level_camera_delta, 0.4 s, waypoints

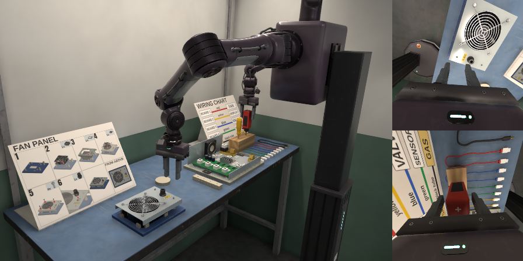R 319 432 1741, -1 100 0, 77 0 -64, 65. L -73 468 986, 0 100 -1, -90 0 43, 35. Base. Camera 622, 1 29 96, 100 -3 0

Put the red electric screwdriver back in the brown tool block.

R510423492 L500500499500500500500 B500500500
